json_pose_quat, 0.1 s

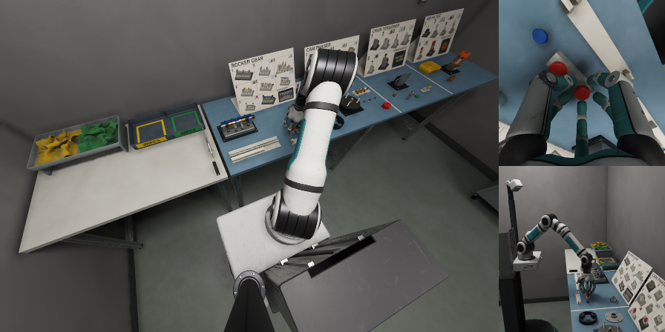R 534 -350 41, 0 0 -100, 10 99 0, 39, tips 0 -27 147, 26 -8 146, 16 23 146, -16 22 147, -26 -8 146. Base. Camera 4 158 783, 46 -20 -87, -39 -92 0
{"arm": {"position": [0.534, -0.350, 0.041], "rotation": [0.000, -0.050, -0.999, 0.001], "gripper": 0.039, "thumb": [0.000, -0.027, 0.147], "index": [0.026, -0.008, 0.146], "middle": [0.016, 0.023, 0.146], "ring": [-0.016, 0.022, 0.147], "little": [-0.026, -0.008, 0.146]}, "base": [0.000, 0.000, 0.000]}

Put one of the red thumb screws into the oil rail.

{"arm": {"gripper": 0.030, "thumb": [0.000, -0.023, 0.147], "index": [0.022, -0.007, 0.146], "middle": [0.014, 0.019, 0.146], "ring": [-0.013, 0.019, 0.147], "little": [-0.022, -0.008, 0.146]}}
